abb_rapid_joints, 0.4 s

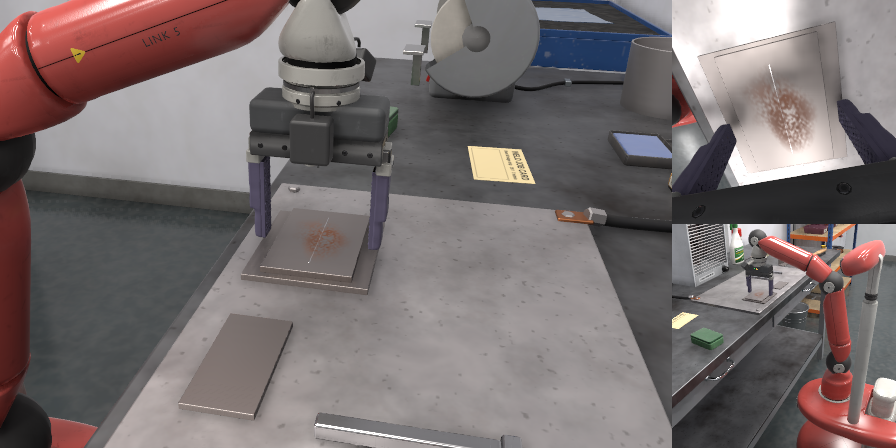R joints -16 4 -10 66 1 110 -84, 430 46 939, 0 0 -100, 100 0 0, 94. Torso joints 195. Camera 529 -441 1195, -15 88 -45, 98 18 3
MoveAbsJ [-16.5,3.6,-10.5,66.1,0.6,110.4,-83.9], vmax, fine, tool0;
g_MoveTo 93.6;
Set_torso [195.4];

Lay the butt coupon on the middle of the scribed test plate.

MoveAbsJ [-13.3,3.7,-12.6,64.1,0.8,112.2,-89.2], vmax, fine, tool0;
